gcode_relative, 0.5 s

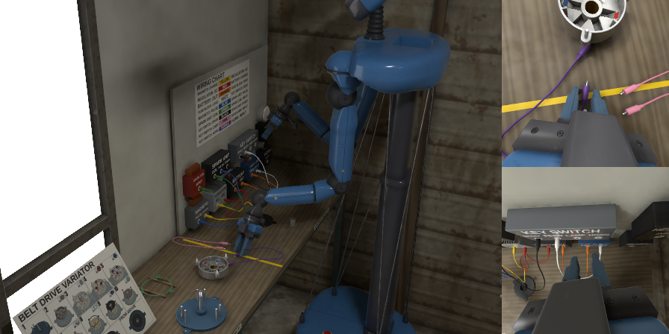R 541 -139 271, 54 9 -84, 17 -99 0, 26. L 369 478 17, 15 47 -87, 95 -31 0, 26. Base. Camera -502 2209 1256, 39 -82 -41, -90 -43 1

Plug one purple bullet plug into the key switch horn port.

T2 G91 G1 X-0.4 Y0.5 Z0.0 A0.0 B0.0 C0.0 S0.0
